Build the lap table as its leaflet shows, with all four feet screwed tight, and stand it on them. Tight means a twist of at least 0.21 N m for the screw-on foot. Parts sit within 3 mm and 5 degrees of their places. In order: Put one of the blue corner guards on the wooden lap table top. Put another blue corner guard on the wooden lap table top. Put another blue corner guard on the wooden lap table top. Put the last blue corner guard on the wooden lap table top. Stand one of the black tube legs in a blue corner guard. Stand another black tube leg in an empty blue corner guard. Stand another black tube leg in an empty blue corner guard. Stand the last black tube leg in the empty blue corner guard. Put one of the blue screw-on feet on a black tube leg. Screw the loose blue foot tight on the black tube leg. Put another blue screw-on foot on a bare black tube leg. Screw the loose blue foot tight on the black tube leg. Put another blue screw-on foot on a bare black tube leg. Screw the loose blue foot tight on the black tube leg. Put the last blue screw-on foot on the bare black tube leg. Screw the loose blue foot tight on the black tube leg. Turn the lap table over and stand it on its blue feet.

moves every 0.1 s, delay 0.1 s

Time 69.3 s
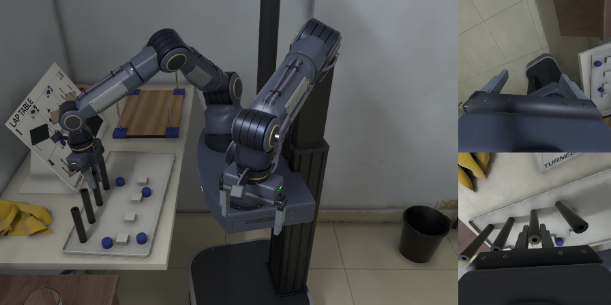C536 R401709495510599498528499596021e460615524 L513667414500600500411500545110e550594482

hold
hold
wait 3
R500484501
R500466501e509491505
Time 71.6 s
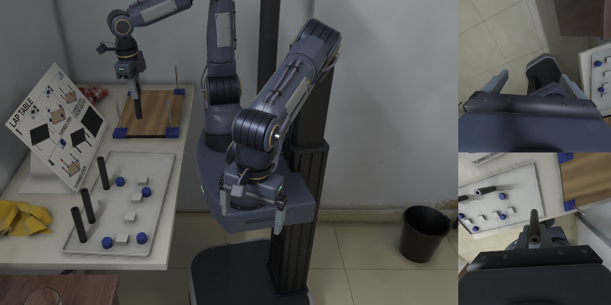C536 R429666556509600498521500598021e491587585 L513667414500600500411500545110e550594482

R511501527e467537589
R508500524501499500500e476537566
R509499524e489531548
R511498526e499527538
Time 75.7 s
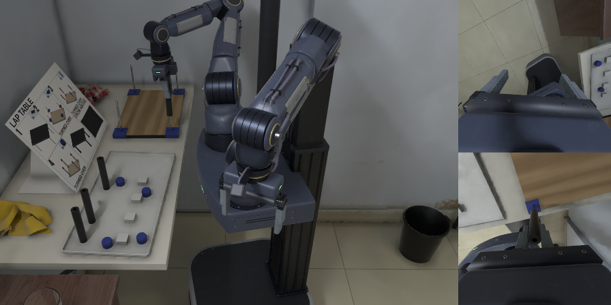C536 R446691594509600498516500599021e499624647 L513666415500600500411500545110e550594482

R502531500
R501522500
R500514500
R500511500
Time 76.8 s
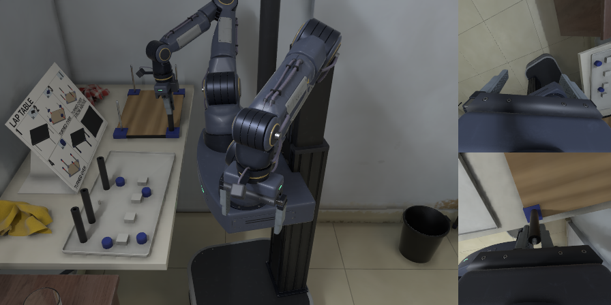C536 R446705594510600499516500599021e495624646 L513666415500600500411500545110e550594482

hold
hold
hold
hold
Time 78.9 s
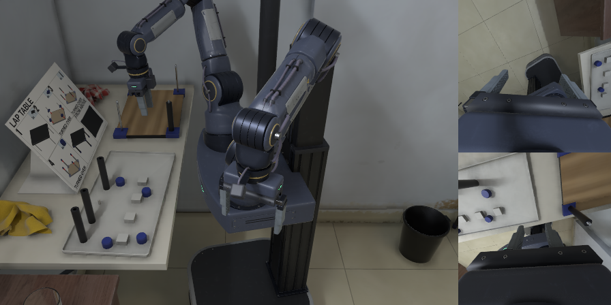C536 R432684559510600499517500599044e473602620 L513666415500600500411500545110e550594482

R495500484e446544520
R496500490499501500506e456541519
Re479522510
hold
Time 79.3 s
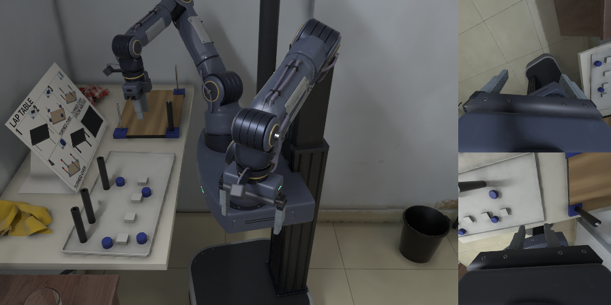C536 R430684554510599498517500599039e455616626 L513666415500600500411500545110e550594482

hold
hold
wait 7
R501499501
R500497501499500501500
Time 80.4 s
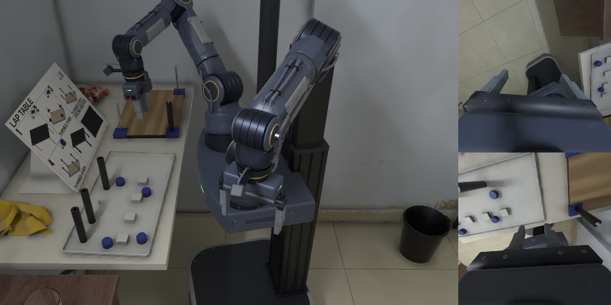C536 R430684554510600498517500599040e455616627 L513667415500600500411500545110e550594482

R498492501499502502500
R496486501498503503500
R494479501498504504500
R493472501497505504500e522486500
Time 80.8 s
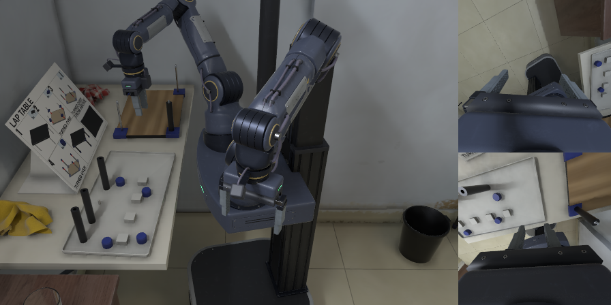C536 R429680554507600496520503598040e457615627 L513667415500600500411500545110e550594482

R492467501496506505500e527482498
R493462499496506507500e531480495
R495458497497506508500e533478491
R498456494497506508500e535477486
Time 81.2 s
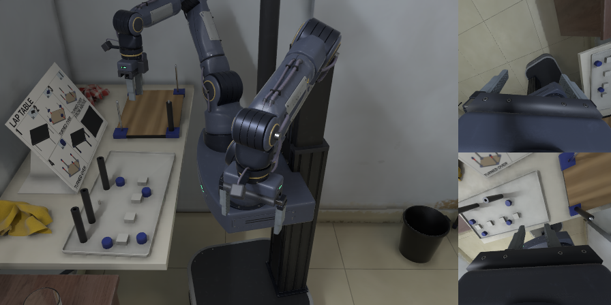C536 R426665554497600491527509596040e468608626 L513667415500600500411500545110e550594482

R500454489498505508500e536476480
R502454483499503508500e535475472
R505457475500501507500e533475465
R508463467500499506500e528475458
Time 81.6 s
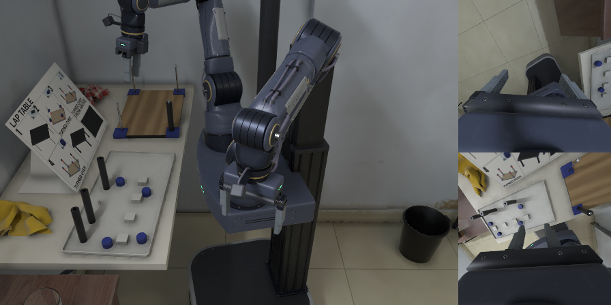C536 R426647549485598490532515594040e482599618 L513667415500600500411500545110e550594482

R509470459501498504500e522478451
R508480452503496503500e514481446
R503489448504496502500e505486443
R496498446505496501500e497490439
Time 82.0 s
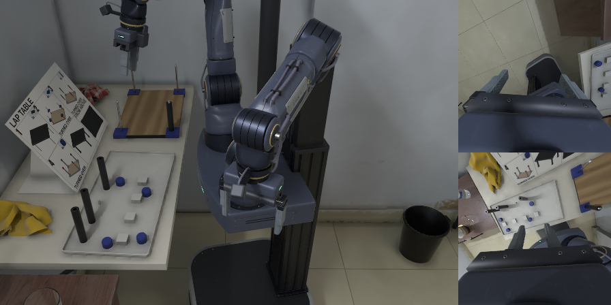C536 R428636531480598492527513595040e490590598 L513667414500600500411500545110e550594482

R489507446505496500500e489496438
R486516446505496499500e482501440
R484524449504496498500e476507445
R480531451504496497500e470512447
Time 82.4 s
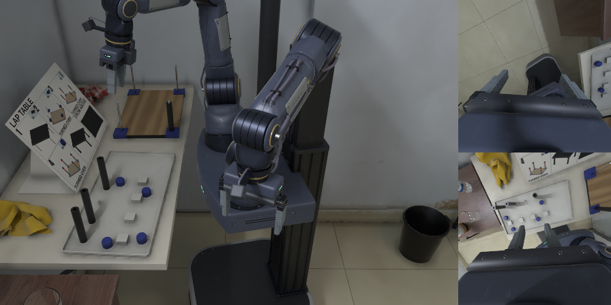C536 R423640509482598499522505597040e485587573 L513667414500600500411500545110e550594482

R477535456503497496500e466516451
R477538461502498495500e465520458
R478541466501499494500e464523464
R480543471500499493500e464525469
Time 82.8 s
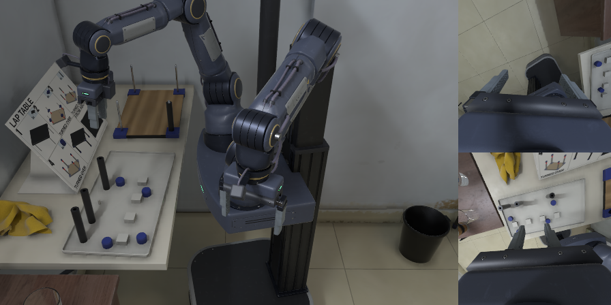C536 R413655491489599503518499598040e471594553 L513667414500600500411500545110e550594482

R481542476499499493500e466526475
R484540480499500493500e469526480
R486538483498500493500e470526484
R488533487498501494500e474523489
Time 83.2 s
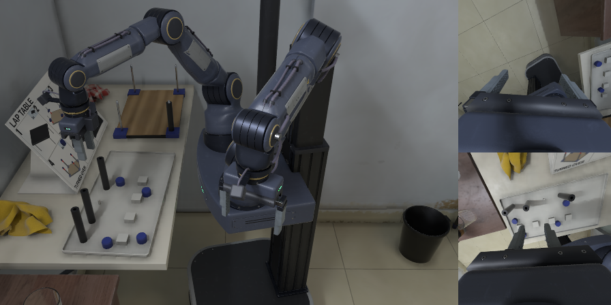C536 R405673481500600502518498598040e456605542 L513667414500600500411500545110e550594482

R491528491498501495500e479521492
R493523493498501495500e483518494
R495517495498500496500e487514496
R497511498
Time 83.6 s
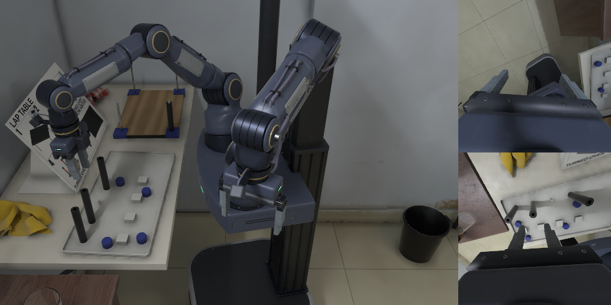C536 R401684477508600499519499598040e446614538 L513667414500600500411500545110e550594482

R499505500499500499500
R501501501
hold
hold
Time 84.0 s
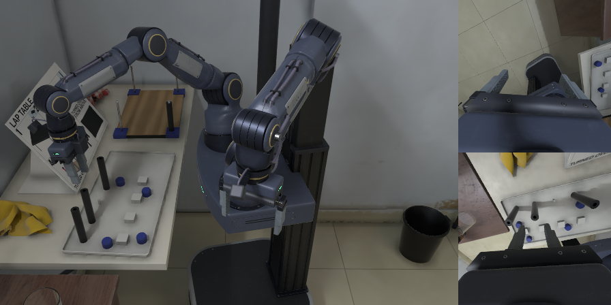C536 R400687476510600498519500598040e444617537 L513667414500600500411500545110e550594482

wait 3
R501498502
R501498503
hold
hold
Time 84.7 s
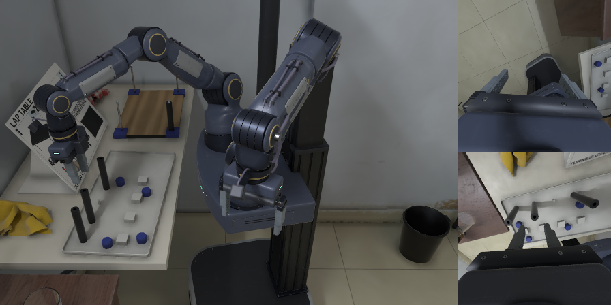C536 R400687477510600498519500598040e444616538 L513667414500600500411500545110e550594482

hold
R500511501500500500505
R500521502
R501526502
R501520501
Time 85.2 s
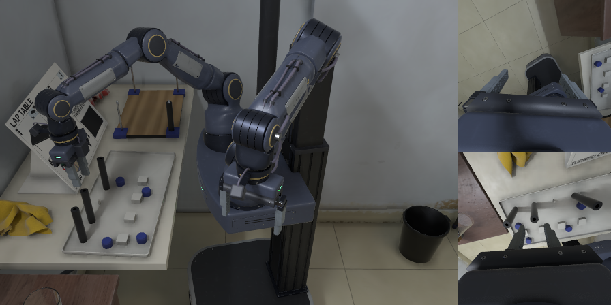C536 R400691477510599499519499598040e443617537 L513667414500600500411500545110e550594482

R501512501
R501504501500501500497
hold
hold
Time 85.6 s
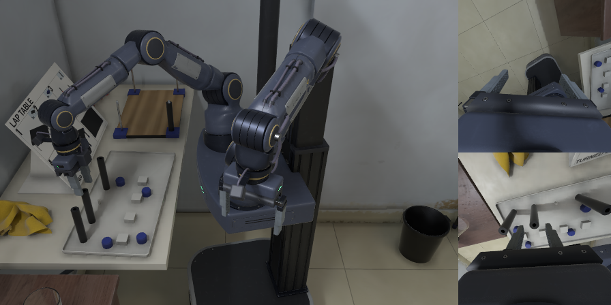C536 R400697477510599499519499598045e443618537 L513667414500600500411500545110e550594482

R500499502499500500507
hold
hold
hold
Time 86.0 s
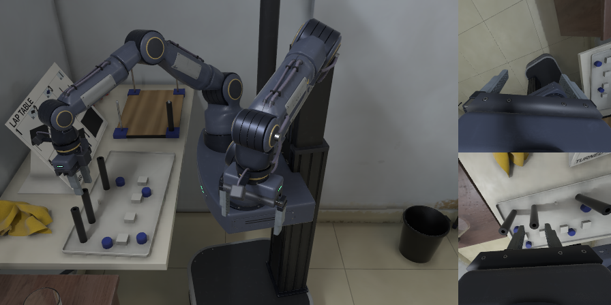C536 R400697477510599498519500598042e442618537 L513667414500600500411500545110e550594482

hold
R501499501
hold
hold
R501499501
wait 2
R501507502
R501516502
R501521502
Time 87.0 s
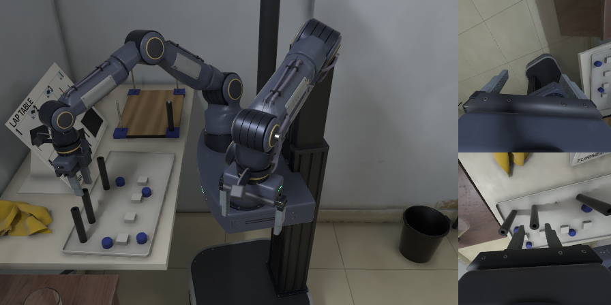C536 R400699477510599498519500598042e442618537 L513667414500600500411500545110e550594482

R501521501
R501519501
R501516502
R501509501
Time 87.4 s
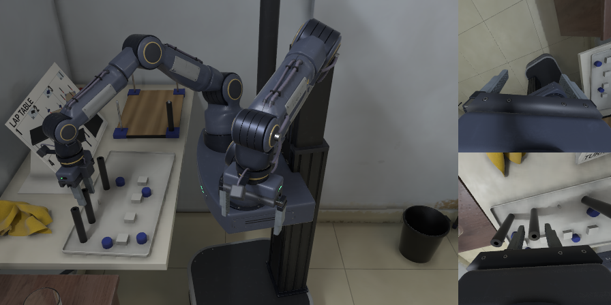C536 R400708477510599498519500598042e441621536 L513667414500600500411500545110e550594482

R501503501
hold
R501499501500499500460
R501498501500499500460
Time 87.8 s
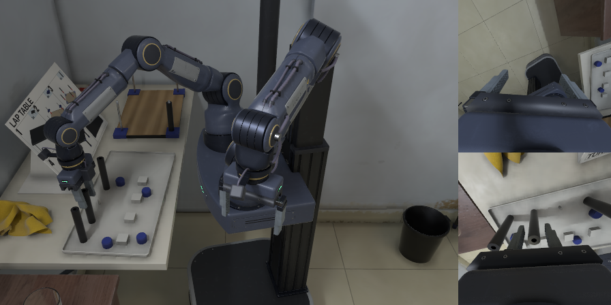C536 R401709477510599498519500598042e440622535 L513667414500600500411500545110e550594482

R501499501500500500460
R501499501500500501465
hold
R501499502500500500500
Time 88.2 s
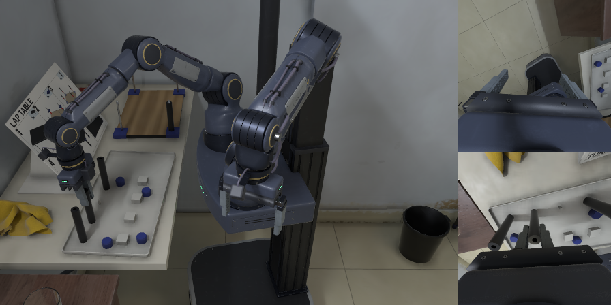C536 R401709477510600498519500598021e440622535 L513667414500600500411500545110e550594482

hold
hold
hold
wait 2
R500485502
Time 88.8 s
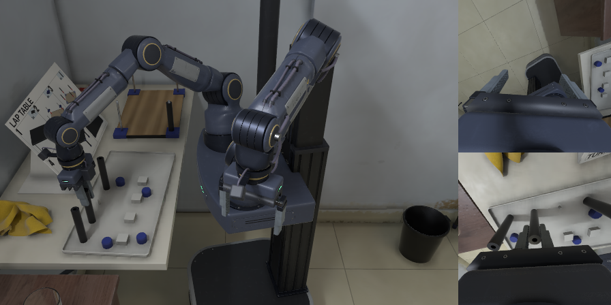C536 R401709477510599498519500598021e440622535 L513667414500600500411500545110e550594482

R500470505
R500455516
R499450529
R498446537
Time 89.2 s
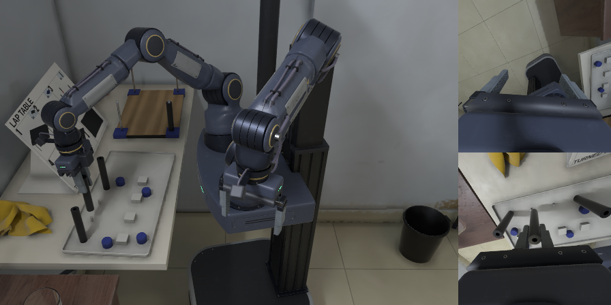C536 R401696481510600498519500598021e442617538 L513667414500600500411500545110e550594482

R498448542
R497452547
R496460553
R496472558
